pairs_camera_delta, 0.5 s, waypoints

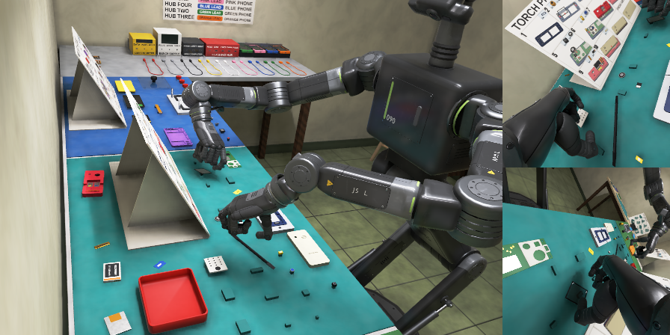R -136 -1 1265, -29 92 27, 74 39 -54, 29, tips 16 16 107, 16 77 108, 6 43 74, -10 40 66, -22 39 59. L -15 152 922, -11 87 47, 97 20 -14, 30, tips 16 -16 108, 16 -79 108, 6 -43 74, -10 -40 66, -21 -39 59. Base. Camera 634, 12 -88 -47

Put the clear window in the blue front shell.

R: position x=-13 y=+11 z=+10 rotation rx=+0.2 ry=-1.0 rz=+0.0 grip=-1 thumb thumb_x=+0 thumb_y=+0 thumb_z=+0 index index_x=+0 index_y=+0 index_z=+0 middle middle_x=+0 middle_y=+0 middle_z=+0 ring ring_x=+0 ring_y=+0 ring_z=+0 little little_x=+0 little_y=+0 little_z=+0 | L: position x=+0 y=+0 z=+0 grip=+1 thumb thumb_x=+0 thumb_y=+0 thumb_z=+0 index index_x=+0 index_y=+0 index_z=+0 middle middle_x=+0 middle_y=+0 middle_z=+0 ring ring_x=+0 ring_y=+0 ring_z=+0 little little_x=+0 little_y=+0 little_z=-1 | base forward=+0 left=+0 turn_left=+0.0
